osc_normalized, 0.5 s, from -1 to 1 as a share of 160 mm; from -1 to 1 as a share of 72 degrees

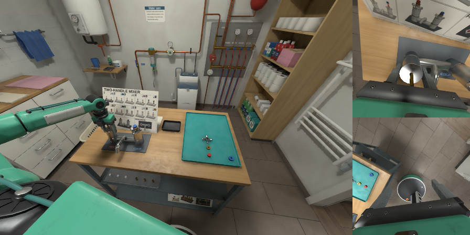R 420 -421 1142, 0 0 -100, -57 -82 0, 110. L 467 596 927, 0 0 -100, 27 -96 0, 54. Base. Camera 133 30 1469, 71 26 -65, 35 -94 0

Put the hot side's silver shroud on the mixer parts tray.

[0.000, 0.000, 0.000, 0.000, 0.000, 0.000, -1.00, 0.002, -0.002, 0.022, 0.000, 0.000, 0.000, 0.11, 0.000, 0.000, 0.000]
